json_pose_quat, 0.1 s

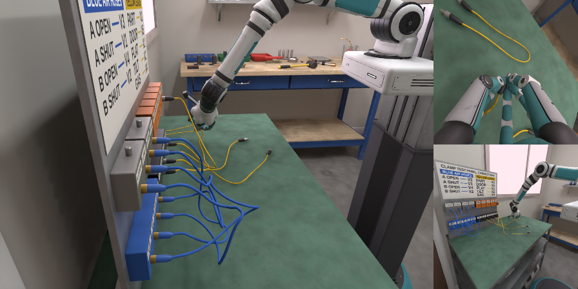R 717 -72 76, 25 -62 -74, -97 -15 -21, 11, tips 0 -12 147, 12 -4 147, 7 10 147, -6 15 149, -14 -8 149. Base. Camera 638 1001 520, 1 -90 -45, -100 -1 1
{"arm": {"position": [0.717, -0.072, 0.076], "rotation": [0.151, 0.685, -0.635, 0.325], "gripper": 0.011, "thumb": [0.000, -0.012, 0.147], "index": [0.012, -0.004, 0.147], "middle": [0.007, 0.010, 0.147], "ring": [-0.006, 0.015, 0.149], "little": [-0.014, -0.008, 0.149]}, "base": [0.000, 0.000, 0.000]}

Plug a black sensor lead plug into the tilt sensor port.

{"arm": {"position": [0.717, -0.072, 0.075], "rotation": [0.152, 0.684, -0.635, 0.324], "gripper": 0.000, "index": [0.012, -0.004, 0.146], "middle": [0.007, 0.009, 0.147], "ring": [-0.007, 0.002, 0.144], "little": [-0.008, 0.002, 0.144]}}
